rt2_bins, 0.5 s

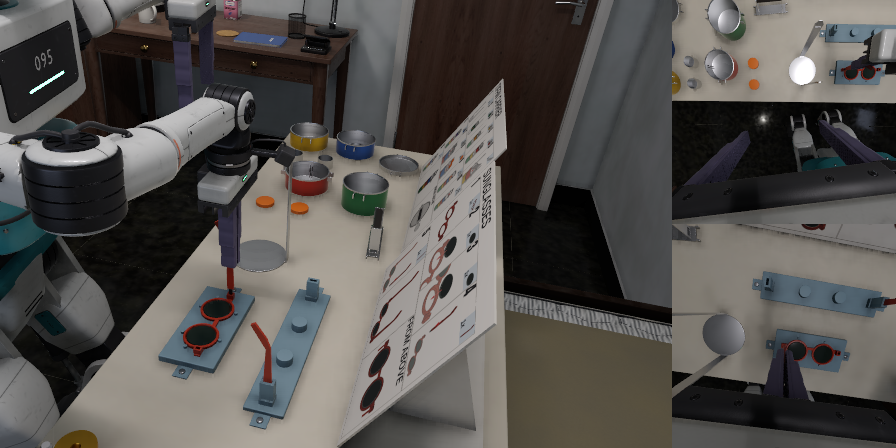R 425 -37 102, 0 0 -100, -14 -99 0, 3. L 309 211 292, 0 0 -100, 0 -100 0, 128. Camera 611 -797 659, -2 85 -53, 99 7 8

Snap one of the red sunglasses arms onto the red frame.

0 128 128 123 128 128 128 255 128 128 128 128 128 128 0
